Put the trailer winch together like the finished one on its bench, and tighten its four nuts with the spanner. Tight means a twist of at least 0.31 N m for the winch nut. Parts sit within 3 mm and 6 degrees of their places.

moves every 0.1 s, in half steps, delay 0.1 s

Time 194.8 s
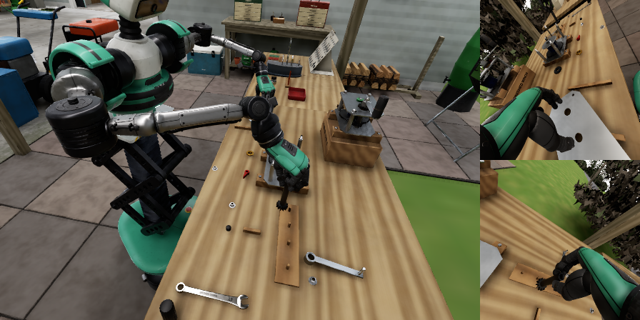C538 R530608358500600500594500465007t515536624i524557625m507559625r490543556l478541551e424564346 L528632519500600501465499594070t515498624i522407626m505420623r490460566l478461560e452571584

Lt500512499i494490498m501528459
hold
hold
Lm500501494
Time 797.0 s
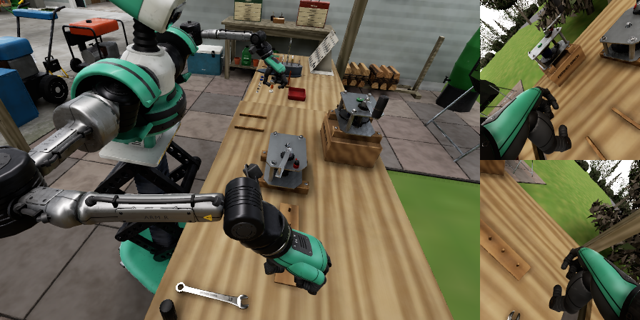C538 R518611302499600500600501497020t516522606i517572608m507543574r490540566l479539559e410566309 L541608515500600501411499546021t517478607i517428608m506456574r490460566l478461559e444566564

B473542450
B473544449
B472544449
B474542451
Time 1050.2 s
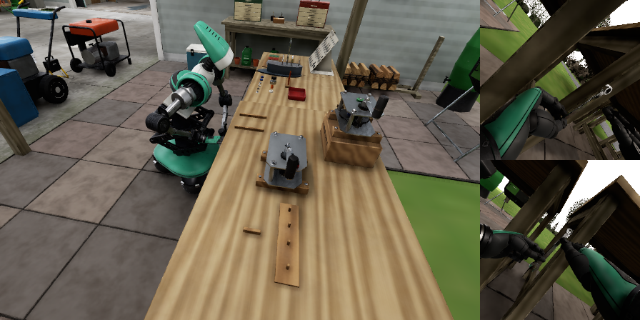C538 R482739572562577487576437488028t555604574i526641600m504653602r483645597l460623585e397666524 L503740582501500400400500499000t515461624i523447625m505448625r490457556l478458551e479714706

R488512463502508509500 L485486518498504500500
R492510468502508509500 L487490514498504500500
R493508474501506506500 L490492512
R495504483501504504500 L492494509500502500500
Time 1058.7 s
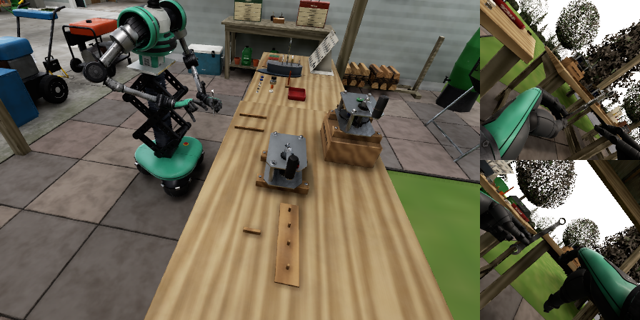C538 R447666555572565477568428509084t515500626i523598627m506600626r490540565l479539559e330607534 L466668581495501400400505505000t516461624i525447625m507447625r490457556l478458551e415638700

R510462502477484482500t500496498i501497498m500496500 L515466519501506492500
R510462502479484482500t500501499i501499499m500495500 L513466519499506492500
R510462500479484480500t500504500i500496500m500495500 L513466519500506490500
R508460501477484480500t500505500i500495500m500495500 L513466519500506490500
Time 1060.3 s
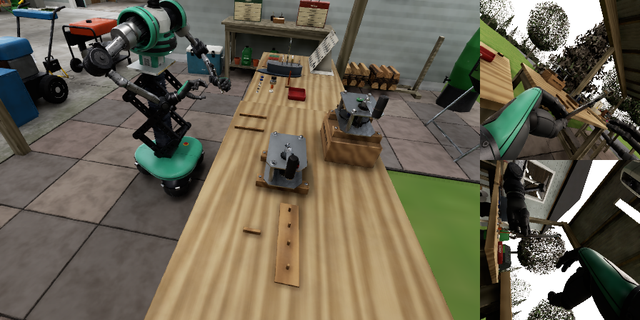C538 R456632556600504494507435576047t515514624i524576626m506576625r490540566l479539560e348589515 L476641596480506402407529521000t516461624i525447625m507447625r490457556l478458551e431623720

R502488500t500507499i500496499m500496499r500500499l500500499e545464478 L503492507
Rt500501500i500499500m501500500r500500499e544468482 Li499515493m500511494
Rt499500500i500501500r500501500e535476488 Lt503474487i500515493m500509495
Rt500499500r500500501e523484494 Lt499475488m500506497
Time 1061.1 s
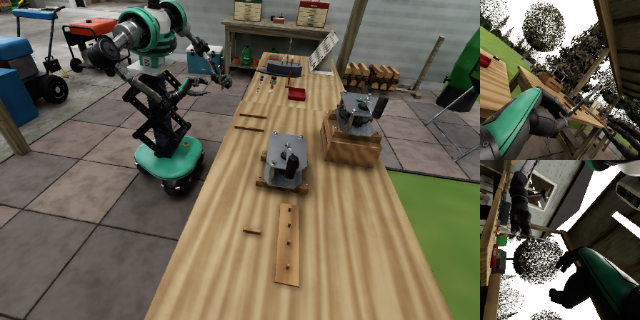C538 R456628556600499498501440580041t515519624i524575625m507575625r490540566l478539559e360579509 L477638598478506403408532523000t523460624i525446625m506450623r490457556l478458551e433621723

Le500494498
R500502498e517492497
Lt496476489i504516494m500503499e500494498
Re514494499 Lt495477489i504516493
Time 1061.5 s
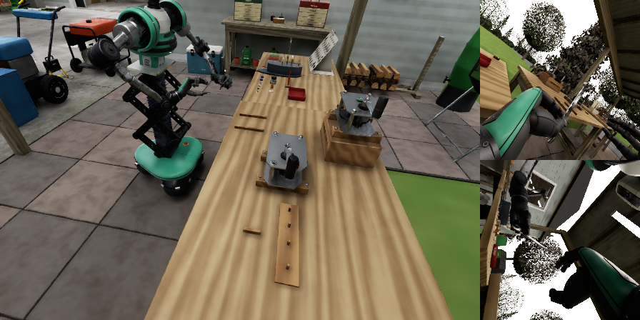C538 R456628556600499498501440580041t515519624i524575625m507575625r490540566l478539559e360578509 L477637598478506403408532523000t521458623i516445625m505453622r490457556l478458551e433621722

Le500492498
R500502500500500500500e513496498 L498504500t493477489i498518492m500508496
Lt493476488i496516492m500510494e500490498
Re513496498
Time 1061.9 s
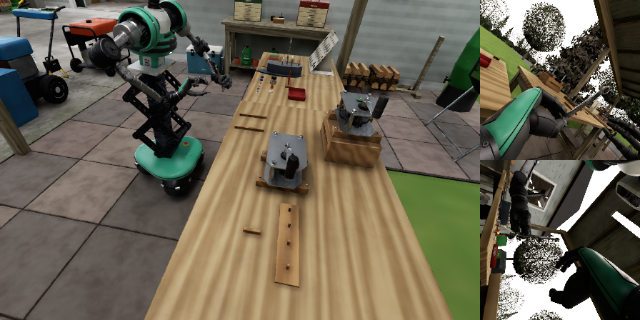C538 R456628556600499499501440580041t515519624i524575625m507575625r490540566l478539559e361578509 L477638598478506403408532523000t520459624i524446625m506448625r490457556l478458551e433622723

Le500488498
R498506500e513496498 Lt493476488i499515493m498508495
Le499486496
Re513496498
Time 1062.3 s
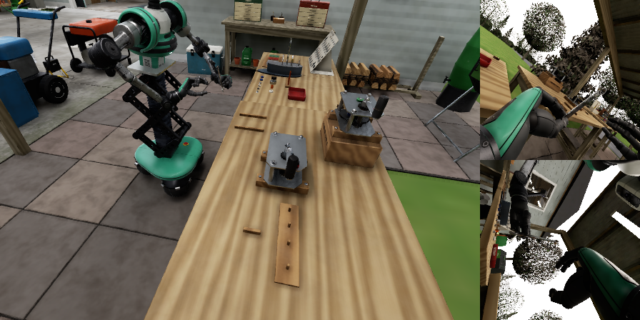C538 R456627556600499499500440580041t515519624i524575625m507575625r490540566l478539559e361577509 L477637598478506403408532523000t518460624i521446625m507448625r490457556l478458551e433621723

Lm499511495e499486496
Re516496499
Lt498476489i498513494m499514493e501484496
Re521496498
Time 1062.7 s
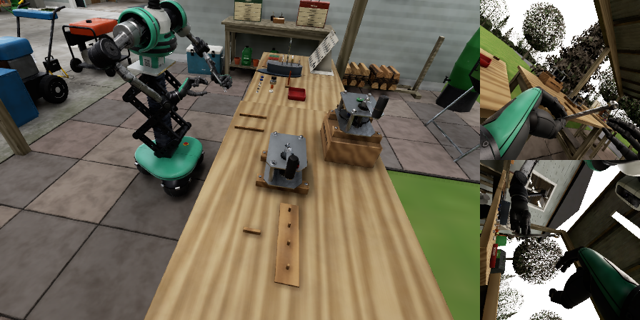C538 R456627556600498498500440580041t515519624i524575625m507575625r490540566l478539559e361577509 L477636598478506403408532522000t512459623i522448624m506445626r490457556l478458551e433621723

Lt503477490i498511496m500517491e501484496
Re531486496 Lt507477490i498508497m501518490
R502490500496498497500t500502500i500497500m499497500 L504486503500500498500e502482498
R505492505487492494500t500506500r500500499e538474493 L504494509503502496500t509477490
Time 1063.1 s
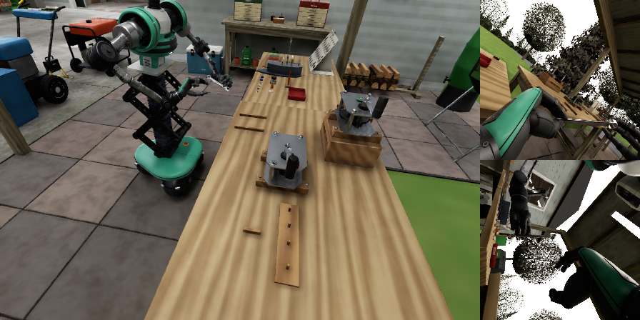C538 R456627556600498498500439580041t515519624i524575625m507575625r490540566l478539559e359579510 L477636598478506403408533523000t507458622i522454622m507444627r490457556l478458551e433621723

R507466505481490484500t499500500i500499500m500499500e530466493 L512462514499504492500e516462511
R508470514477486482500t500504500i500498500m500498500e532472492 L509476520501506492500t510477490i499502499
R508466524477484480500t500499500i500499500m500499500e496496501 L513458519500508490500
R505468527477484480500i500499500e500498500 L507468516502508490500t511478490m494520488
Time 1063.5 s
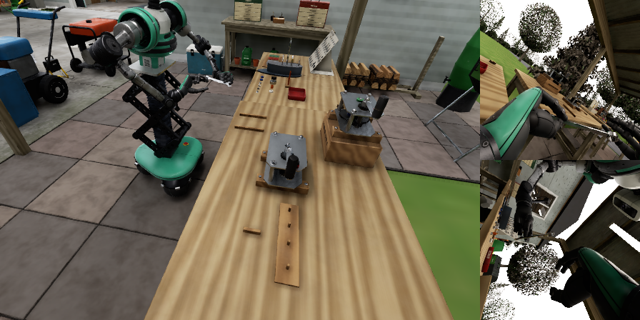C538 R458622559599489508488451586034t515523624i524572625m506572625r490540566l478539559e363575509 L479632601476508403411537526000t508457622i521455622m510444627r490457556l478458551e437615726

R504466531477484482500i500501500m500501500e502496500 L510462514500506490500
R506468532477484482500e502496500 L510462514500506490500t513478490m494521487
R506468532477484482500 L510460514500508490500
R506470532477484482500 L508462514502508490500
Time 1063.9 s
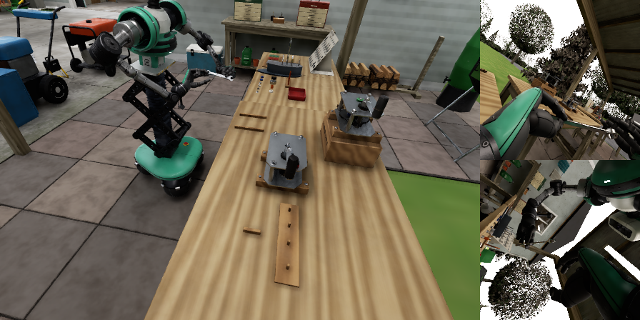C538 R459615566595478522472469591036t515522624i524572625m506573625r490540566l478539559e363575509 L481625604472510405415543530000t509457622i521454623m509444627r490457556l478458551e440609729

R506466532477484482500 L508460512502506490500t513478490m496523486
R506468532477484482500e508494499 L508464512502506490500
R506468532477484482500 L508462512500508490500t514478490
R506468532479484482500e513496498 L510462514500508488500
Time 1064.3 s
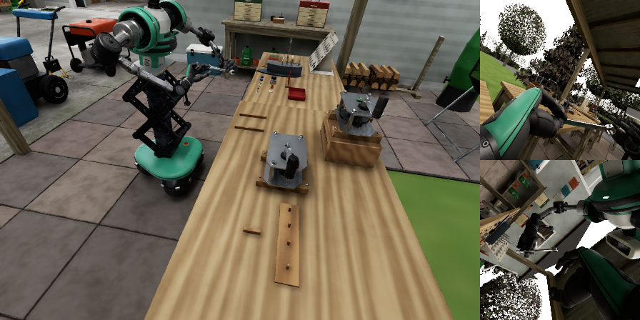C538 R460609572589471534461486591036t515521624i524572625m506573625r490540566l478539559e364574508 L482618606469513406419548534000t510456622i522453623m507444627r490457556l478458551e442604731

R508466532479484482500e510498500 L508460514500508488500t512480491i499508496
R509468530477484482500e510500500 L508462514500506490500e507466507
R507468530479486482500 L508462512500506490500
R503476527482488485500 L504470509
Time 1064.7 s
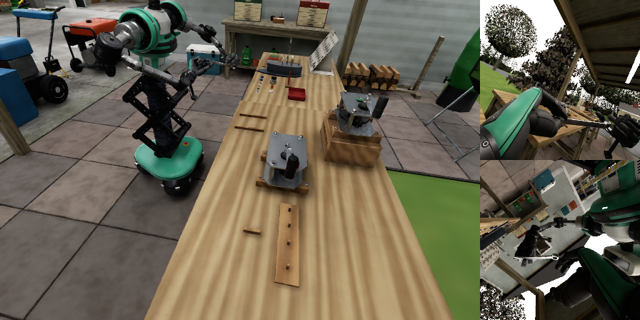C538 R461602579581467548451505587036t515521624i524572625m506573625r490540566l478539559e366573508 L484611609465516408425554538000t512455622i523452623m506444627r490457556l478458551e445598733

R503484519488490490500r500500501 L503484507501504496500t511482492m498524484
R502486511493494493500e512484500 L503488505501504496500
R502488509493496495500 L503486505
R502488509493496495500 L501486504501502496500
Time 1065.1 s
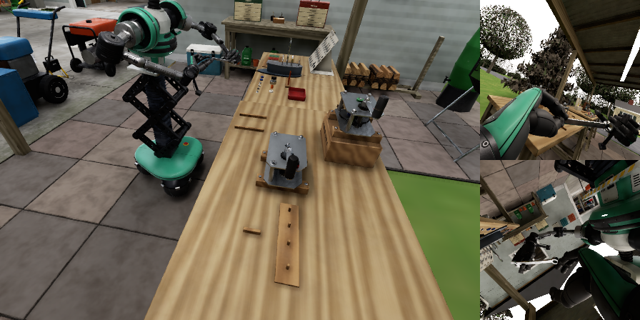C538 R461599583575465557446517582036t515521624i524572625m506573625r490540566l478539559e369572508 L484606610463518409428557540000t513455622i523453623m507443627r490457556l478458551e446593733

R502492509493494495500 L501488504501502496500
R504490509495496495500 L505474507499504494500
R503494507497498495500 L506468509499506492500
L505476507t512482492m497525483
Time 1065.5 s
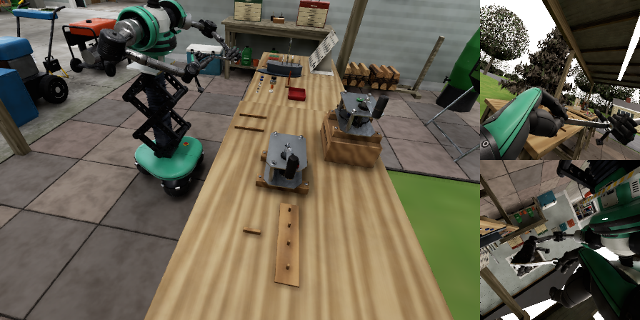C538 R462596585571465561444523579036t515522624i524572625m506573625r490540566l478539559e371569508 L485603612462519410431559542000t513455622i523453623m507443627r490457556l478458551e446590734

hold
R500498500
hold
hold
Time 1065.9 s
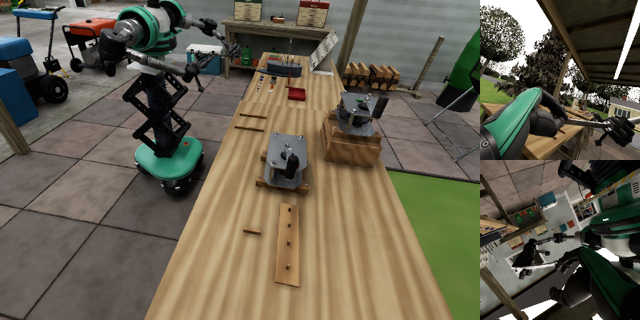C538 R462596586571465561444524579036t515522624i524572625m506573625r490540566l478539559e371569508 L485600612461520410433561543000t513455622i523453623m507444627r490457556l478458551e447588734

hold
Lt513483493m497526482
L498498498
hold
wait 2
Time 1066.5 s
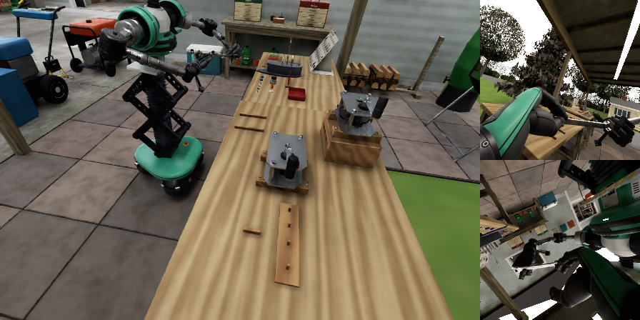C538 R462596586571465561444524579036t515522624i524572625m506573625r490540566l478539559e371569508 L485600612461520410433561543000t513455623i523453623m507444627r490457556l478458551e447588734

B501498500
B505493500
B512485500
B519477500
B525470500
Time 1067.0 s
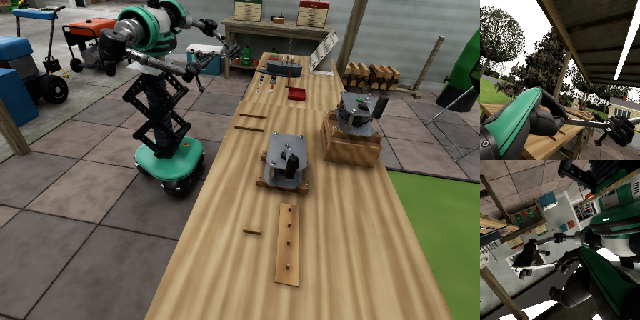C538 R463596584571465561444525579036t515522624i524572625m506573625r490540566l478539559e373569505 L486599610461520410433561543000t513455623i523453623m507444627r490457556l478458551e449588731

B530463500
B535458500
L500500498 B538453500
B541450500
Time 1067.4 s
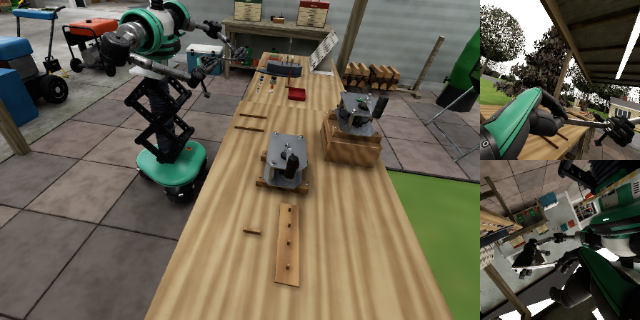C538 R473596566571465561444524579036t515522624i524572625m506573625r490540566l478539559e382569488 L496600593461520410433561543000t513455623i523453623m507444627r490457556l478458551e458588714

B543448501
B544447500
B543448500
B541450500
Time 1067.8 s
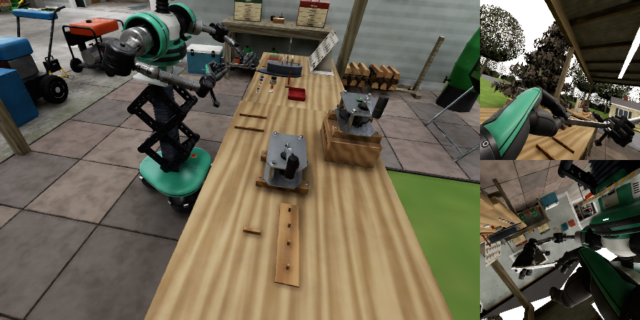C538 R488596539571465561444524579036t515522624i524572625m506573625r490540566l478539559e398569458 L511600565461520410433561543000t513455623i523453623m507444627r490457556l478458551e474588684

B538453501
B534457500
B530463500
B525470500
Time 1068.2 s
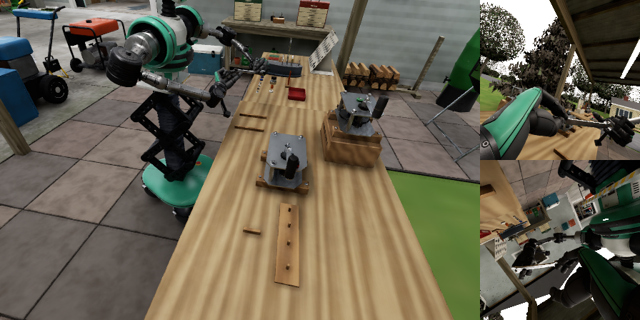C538 R499596518571465561444524579036t515522624i524572625m506573625r490540566l478539559e409569438 L522600544461520410433561543000t513455623i523453623m507444627r490457556l478458551e485588664

B519477500
B513485500
hold
hold
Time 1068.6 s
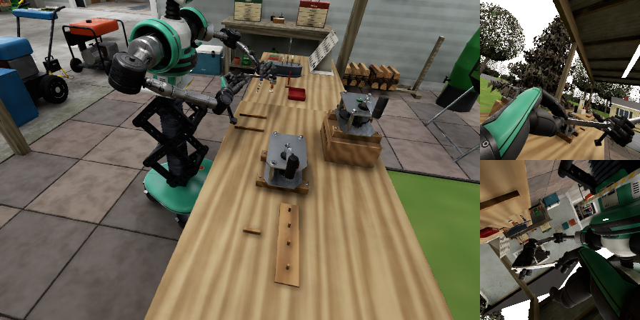C538 R505596508571465561444524579036t515522624i524572625m506573625r490540566l478539559e413569431 L528600535461520410433561543000t513455623i523453623m507444627r490457556l478458551e489588657

hold
hold
hold
hold
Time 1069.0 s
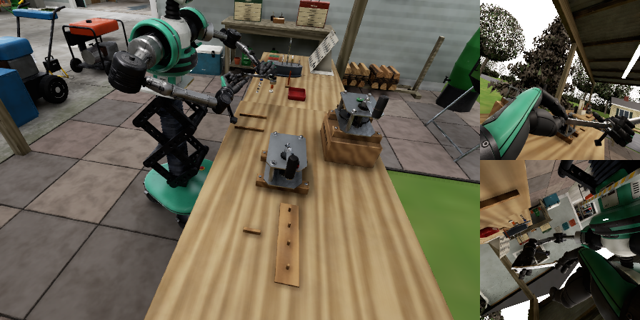C538 R504596509571465561444524579036t515522624i524572625m506573625r490540566l478539559e414569431 L528600536461520410433561543000t513455623i523453623m507444627r490457556l478458551e489588657

hold
hold
L499498504500500498500
R498498498e504490501 L499498504499498496500
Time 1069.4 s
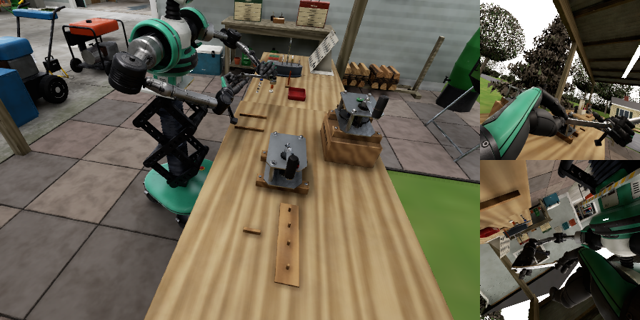C538 R504596508571465561444524579036t515522624i524572625m506573625r490540566l478539559e414569431 L528600535461520410433561543000t513455623i523453623m507444627r490457556l478458551e489588657

R499498494 L501498508498496489500t511483493m498525483
R499496494498500498500 L500496512499496486500
R499498492498498498500 L499498516499494482500
R500494490499498496500 L499494518496494477500
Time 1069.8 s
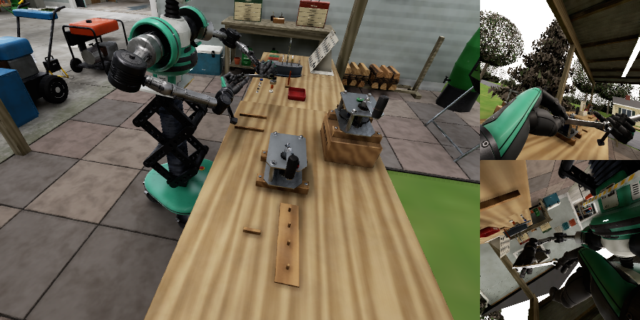C538 R504596508570464561444525579036t515522624i524572625m506573625r490540566l478539559e414567431 L528600537465523409437566541000t513455623i523453623m506443627r490457556l478458551e487588658

R500494488497498495500 L500494520496492475500
R499492484497500495500 L500494520496492475500
R499492482497500495500 L500494520497492473500
R498492479497498493500 L498494520497492473500
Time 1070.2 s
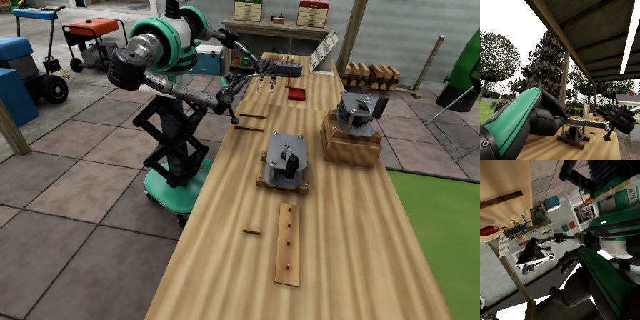C538 R504595505569463563444528578036t515522624i524572625m506573625r490540566l478539559e413565431 L528599541474526407448577536000t513455623i523453623m506443627r490457556l478458551e484589661

R498490477495496493500 L498492520496492475500
R498488475495498493500 L498496522496492475500
R499488473496498491500m500499500 L498496520497492473500
R499488471496498491500 L498496520497492473500
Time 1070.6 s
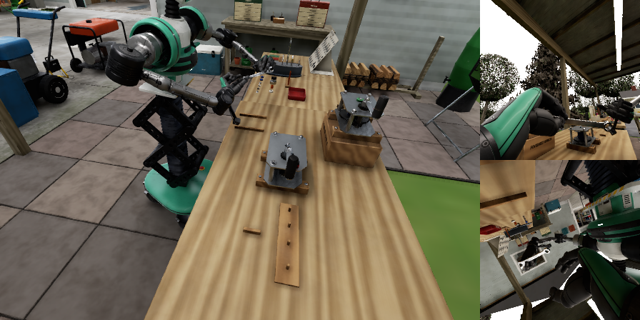C538 R504593500566462565444533576036t515522624i524572625m506573625r490540566l478539559e413562431 L528598545484528405460586532000t513455623i523453623m506443627r490457556l478458551e482590663

R500488469496498491500 L500494520496494475500
R498486469496498491500 L500496520496494475500
R497486471494496491500e507470505 L500496520497492473500
R497486471494496491500e513460506 L499496518497492473500
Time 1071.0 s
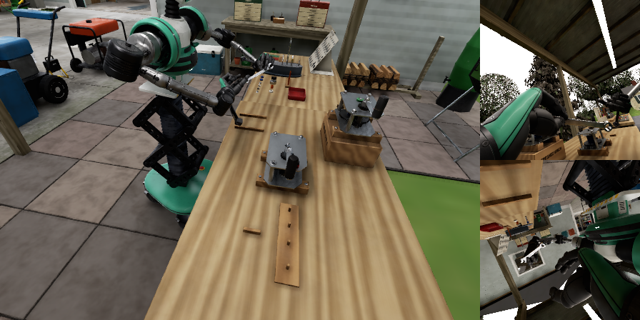C538 R503590494562460567445539574035t515522624i524572625m506572625r490540566l478539559e413557432 L529597549496528404477593528000t513455623i523453623m506443627r490457556l478458551e478591666

R500488469496498491500i500499500e515462509 L499496516496492475500
R498484469496498489500e513460508 L499492514495492473500
R498490469496498491500e515466509 L496500513496492475500
R500482469494496489500e517464509 L498492512497492473500
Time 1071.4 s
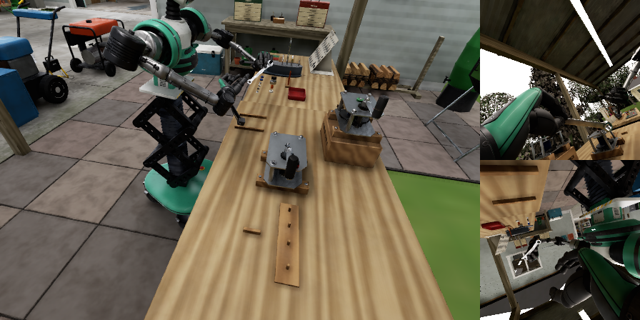C538 R503588487558459570447546571035t515522624i524572625m506572625r490540566l478539559e416549433 L529597553507525403494597525000t513455623i523453623m506443627r490457556l478458551e476592668

R498490469494496491500e518466511 L498498512496492475500
R499490471496498491500e518468511 L498496510496494475500
R499490473496498491500t500504500i500498500m500498500r500500499 L498496510496494475500
R498488475496498491500t500501500i500499500m500499500e511480508 L498494512497492473500
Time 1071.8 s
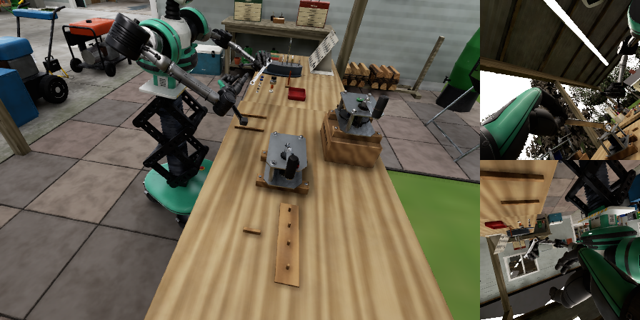C538 R502586482554458573448551568035t515522624i524572625m506572625r490540566l478539559e419544435 L529596555515522404508597523000t513455623i523453623m506443627r490457556l478458551e475592669

R498490475497498493500i500501500m500501500 L498498512497492473500
R500490478497498493500i500501500m500501500e513484508 L498496510497492473500
R499492482497498493500 L498496510497492473500
R499492484497498495500e511484508 L498498510496492475500
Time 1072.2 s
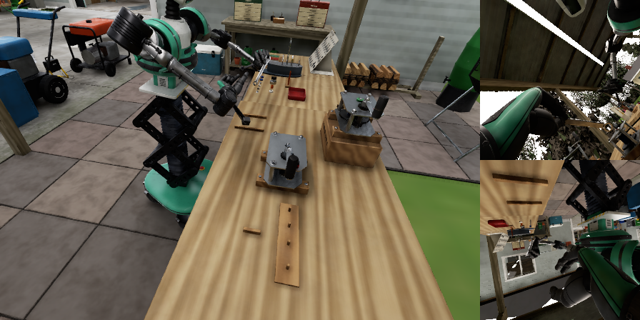C538 R502583477551457575450556566034t515523624i524571625m506572625r490540566l478539559e421541436 L529595557524516404525594522000t513455623i523453623m506443627r490457556l478458551e474593669

R499492486497498495500e513484508 L498496512496492475500t510484493m499526482
R498494487 L498496510496492475500
R500496490498500498500e508494503 L499498508498494479500
R499496494 L499498506499496484500
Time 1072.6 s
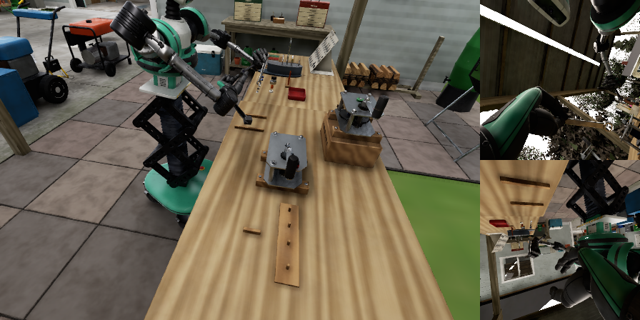C538 R502582474549458576451559564034t515523624i524571625m506572625r490540566l478539559e423538438 L529594559533509406541589522000t513455623i523453623m506443627r490457556l478458551e473593670

R499498496498500498500 L499498506498498487500
L499498504499498492500
R500498498
L500498500
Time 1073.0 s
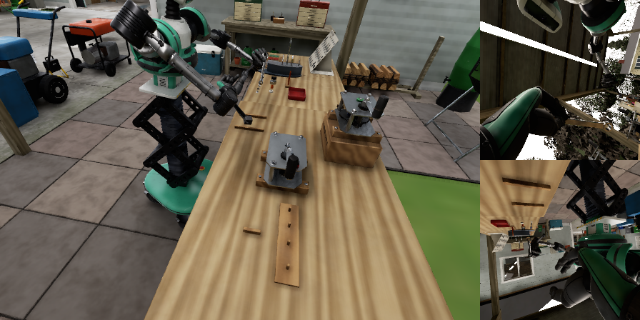C538 R502582473548458577452560564034t515523624i524571625m506572625r490540566l478539559e423537438 L529594560535505407548585522000t513455623i523453623m506443627r490457556l478458551e472593670

hold
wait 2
R500498500
R506494501503502496500
R512488502505508495500
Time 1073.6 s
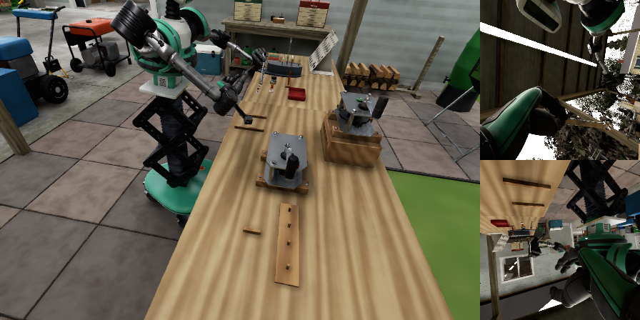C538 R502581473548458577452560564034t515523624i524571625m506572625r490540566l478539559e423537438 L529594560535505407549584523000t513455623i523453623m506443627r490457556l478458551e472593670

R518482503508512491500e496500499
R524474502510516490500
R530466501512518488500
R535460498515522484500e490504498
